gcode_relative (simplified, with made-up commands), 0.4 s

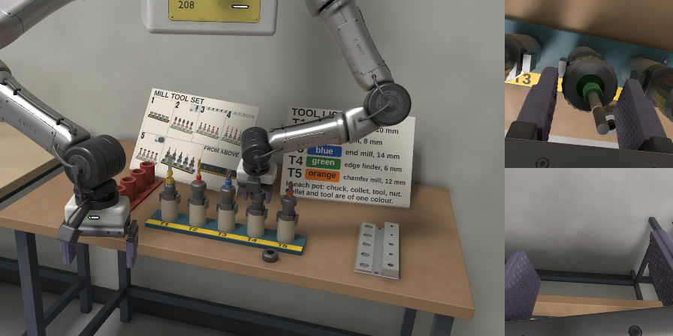R 482 -271 240, 1 0 -100, -25 -97 0, 94. L 79 134 141, -35 20 -91, 48 88 0, 50. Base. Camera 1295 -259 736, -89 27 -38, 27 96 6

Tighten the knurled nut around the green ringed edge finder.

T2 G91 G1 X1.3 Y5.2 Z-0.1 A0.1 B-0.3 C26.3 S34.1
